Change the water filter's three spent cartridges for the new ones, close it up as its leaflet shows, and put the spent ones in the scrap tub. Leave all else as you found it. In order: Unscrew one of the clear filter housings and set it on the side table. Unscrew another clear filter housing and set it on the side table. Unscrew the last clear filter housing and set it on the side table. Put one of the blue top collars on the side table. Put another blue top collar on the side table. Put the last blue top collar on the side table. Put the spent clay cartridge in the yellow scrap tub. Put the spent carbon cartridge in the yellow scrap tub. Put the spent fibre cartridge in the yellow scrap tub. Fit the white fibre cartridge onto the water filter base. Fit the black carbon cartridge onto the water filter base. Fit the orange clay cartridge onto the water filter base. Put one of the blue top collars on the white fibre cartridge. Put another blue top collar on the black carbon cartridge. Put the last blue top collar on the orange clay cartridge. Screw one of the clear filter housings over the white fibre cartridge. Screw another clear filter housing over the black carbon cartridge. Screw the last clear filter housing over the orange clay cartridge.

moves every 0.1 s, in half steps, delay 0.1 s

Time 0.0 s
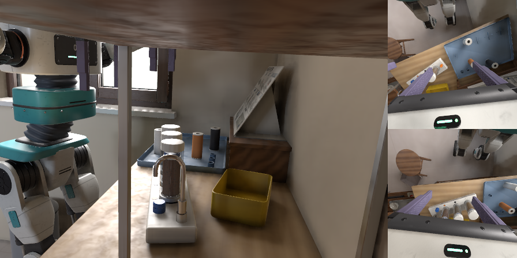C512 R439518449500600500538500593128e385471402 L473505516500600500538500593128e469462587

hold
B500500497
B500500489
B500500478
R499500499 B500500468
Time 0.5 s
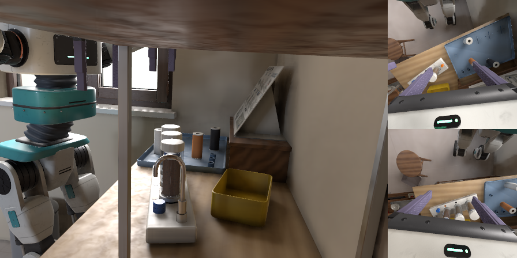C512 R437517448500600500540500592128e383471402 L473505513500600500540500592128e470462585

L500500497 B500500458
R499500499 B500500448
L499500499 B500500440
R499500499 B500500434
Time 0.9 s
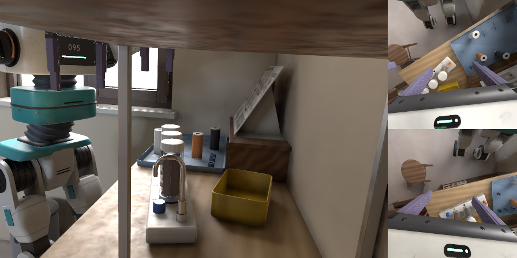C512 R425518438500600500552500585128e367471400 L469505498500600500552500585128e476462572

L499500499 B500500429
B500500425
B500500423
B500500422
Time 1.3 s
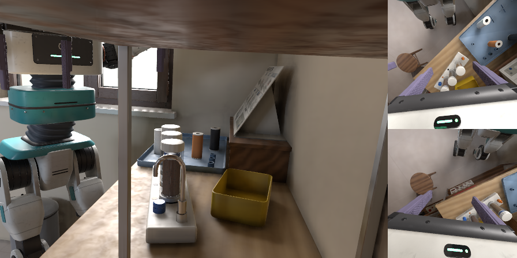C512 R403518427500600500570500572128e339471403 L460505476500600500570500572128e482462547

B500500422
B500500424
B500500428
B500500434
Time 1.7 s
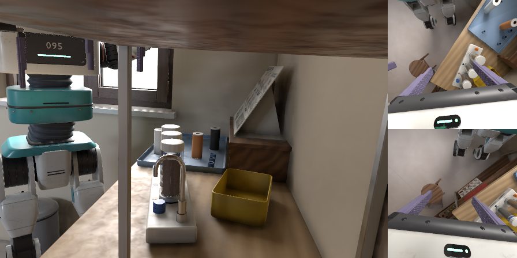C512 R378518421500600500585500553128e309471412 L444505455500600500584500554128e483462518

B500500441
B500500448
B500500457
L501500501 B500500467
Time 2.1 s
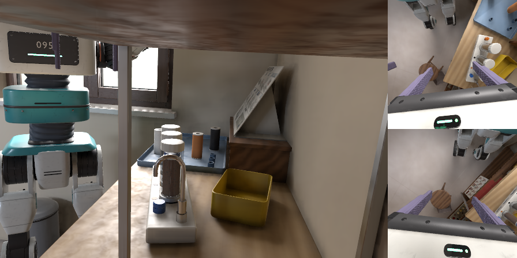C512 R359518420500600500593500538128e289471424 L430505442500600500592500538128e478462496

B500500477
R503500500 B500500487
L501500501 B504500496
B515500501
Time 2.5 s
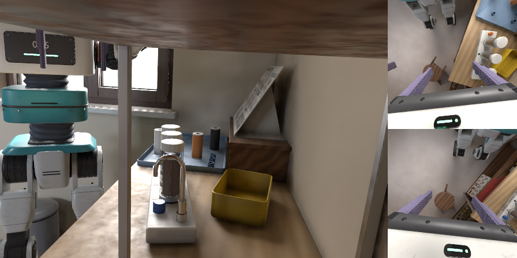C512 R352517421500600500595500532128e281471430 L424505438500600500595500532128e476462488

B529500501
B543500500
B553500500
B557500500
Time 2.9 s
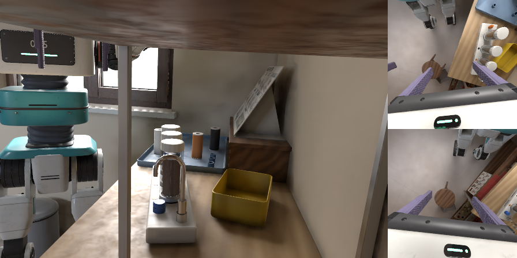C512 R357517407500600500595500532128e285471420 L429505425500600499595500533128e480462478

B556500500
B550500500
B539500500
L500498503 B525500500
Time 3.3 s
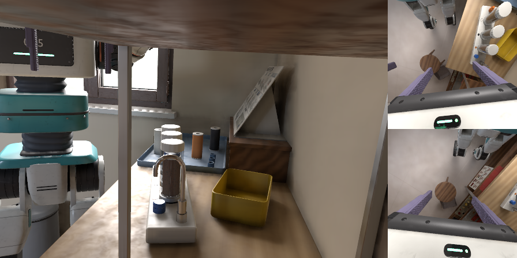C512 R365518385500600501595500533128e293471397 L437505402500600500594500533128e488462455

hold
B500500505
B498500514
B500500524
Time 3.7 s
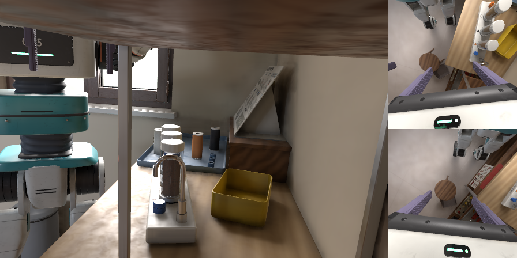C512 R367517381500600500594500534128e296471390 L440505400500600500594500534128e490462449

B501500533
R503500500 B501500542
B500500550
L501500501 B500500558
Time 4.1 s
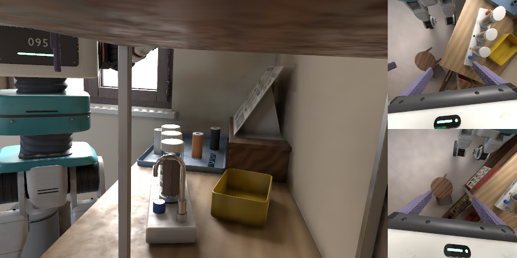C512 R380518381500600500590500544128e306471383 L449505407500600500590500544128e493462460

R501500499 L501500501 B500500564
L501500501 B500500569
B500500574
R501500501 B500500577
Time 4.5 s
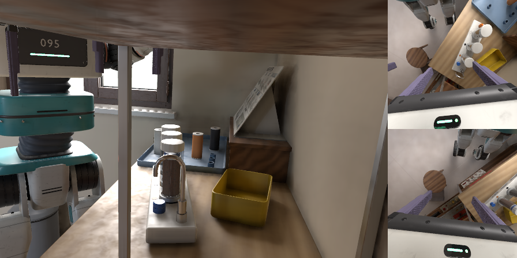C512 R402518383500600500579500561128e328471371 L465505423500600500579500561128e497462483

R501500501 B500500579
B500500580
B500500579
B500500577
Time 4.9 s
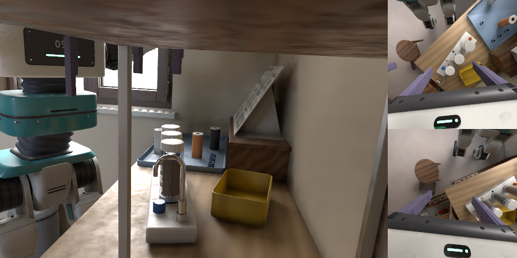C512 R424518391500600500565500576128e358471362 L477505443500600500565500576128e496462512

B500500575
B500500571
B500500565
B500500558
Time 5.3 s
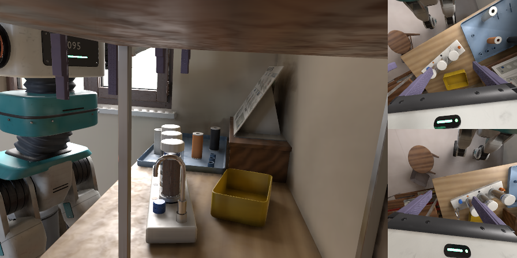C512 R448518406499600500543500590128e388471361 L486505470500600500543500590128e488462538

R499500499 B500500551
B500500544
B500500535
B500500525
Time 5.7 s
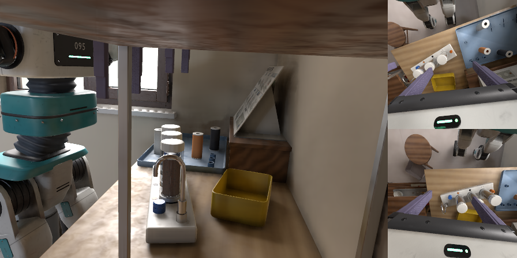C512 R460518417500600500529500596128e408471365 L488505486500600500529500596128e478462555

R499500499 L500500497 B500500516
hold
R499500499
hold
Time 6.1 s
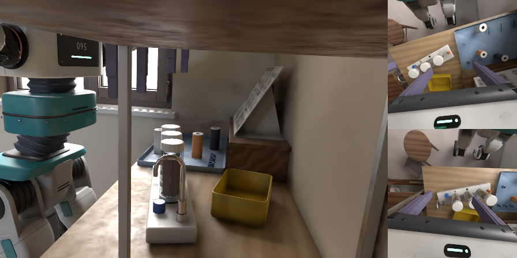C512 R462518420500600500526500597128e415471366 L488505490500600500525500597128e475462561

hold
hold
R507502501500496500489
R520506503500494500479
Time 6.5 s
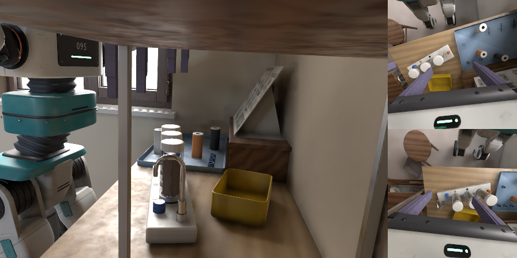C512 R462518420500600500525500597128e415471366 L488505490500600500526500597128e475462560

R535512504500488500500
R550520507500482500468
R567524510500476500500
R578528512500472500489
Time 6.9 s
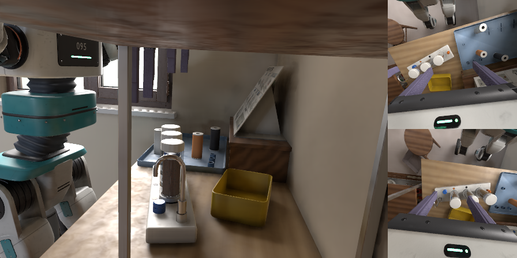C512 R471521421499600500515500599096e419473369 L488505490500600500526500597128e475462560

R574534514499472499500
R562540511500476497491
R547548507500482497500
R533556504500488497500e516520510
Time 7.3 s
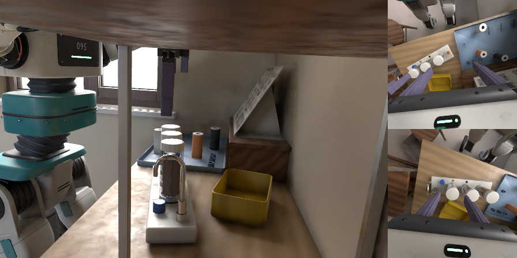C512 R486529424499600500495500600076e429476376 L488505490500600500526500597128e475462560

R517560503
R506556503
R501544501
R501528499500500500500
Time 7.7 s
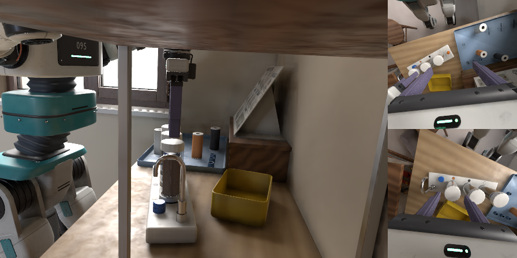C512 R489541425500600500492500600076e432482377 L488505490500600500526500597128e475461560

R500512500
R500504500
hold
hold
R500506500500500500495
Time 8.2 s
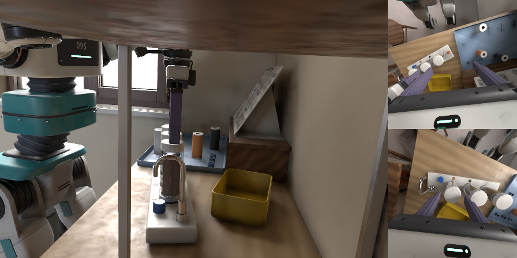C512 R489544424499600500491500600076e432483377 L488505490500600500526500597128e475461560

R500514500500500500494
R497528500
R497540500500500500504
R500544500
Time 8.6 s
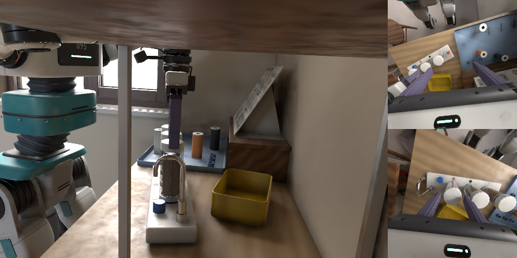C512 R489548424499600500491500600070e432485377 L488505490500600500526500597128e475461560

R500540500
R499530501e499506499
R499518501
R500508500
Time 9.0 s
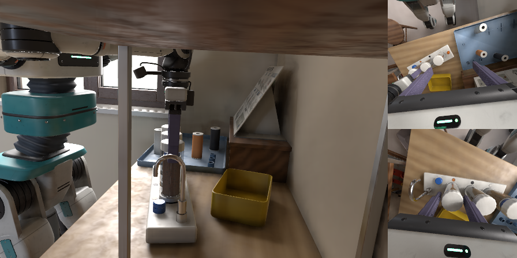C512 R489556424499600500491500600070e432489377 L488505490500600500526500597128e475462560

hold
hold
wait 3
R500500500500500500460
R500500500500500500460
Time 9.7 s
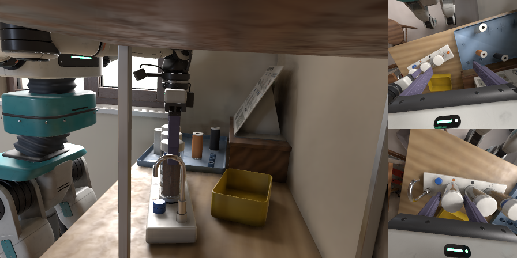C512 R489557425499600500491500600070e431489376 L488505490500600500526500597128e475462560

R500500500500500500460
R500500503500500500460
R500500503500500500490
R500500503500500500490
R500500503500500500490
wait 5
R500496503
R499494501
R500490503
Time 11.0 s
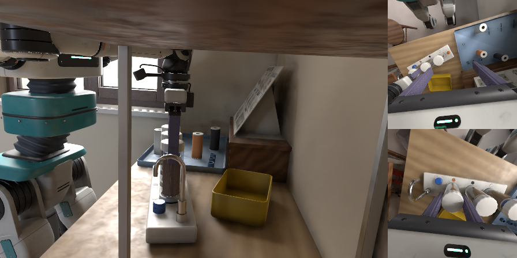C512 R489557424499600500491500600058e431489376 L488505490500600500526500597128e475462560

R500488503
R500484503
R500482503
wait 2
R500480503
R500478503
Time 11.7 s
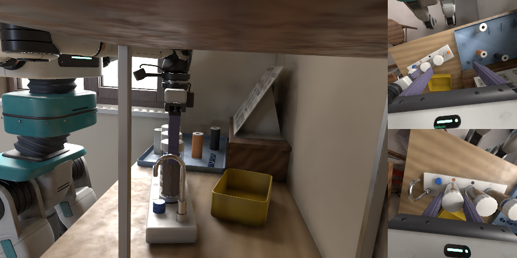C512 R489557424499600500491500600058e431489376 L488505490500600500526500597128e475462560

R499476501
hold
R499478499
hold
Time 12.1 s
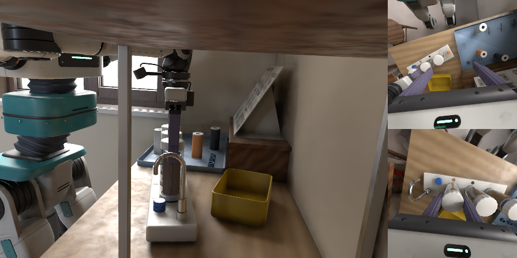C512 R489556425500600499491501600058e432488377 L488505490500600500526500597128e475462560

hold
hold
R500484500
R500486500
R499488501
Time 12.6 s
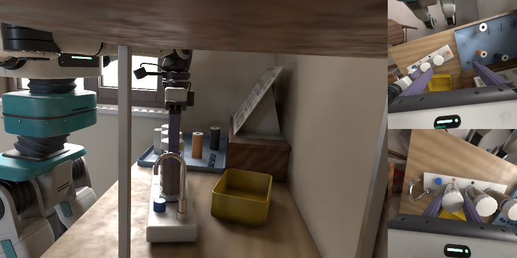C512 R489556424500600499491501600058e432488377 L488505490500600500526500597128e475462560

R499490501
R497492503
R499494504
R499496504
hold
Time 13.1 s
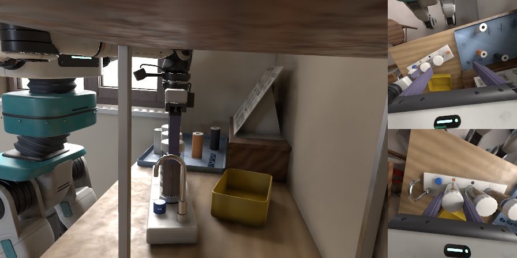C512 R489557424499600500491500600058e431489376 L488505490500600500526500597128e475462560

hold
R499496504500498500500
R499496504500496500500
R497496503500494500500
R497494503500492500500
R499496504500490500500
R499496504500490500500
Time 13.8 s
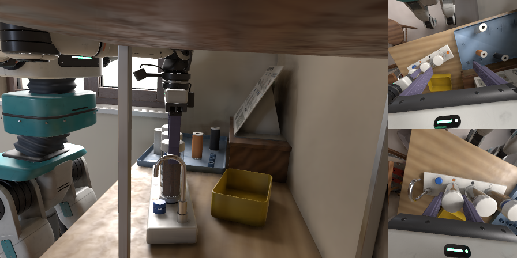C512 R489557424499600500489500599058e431489376 L488505490500600500526500597128e475462560

R499496504500492500500
R499496504500494500500
hold
hold
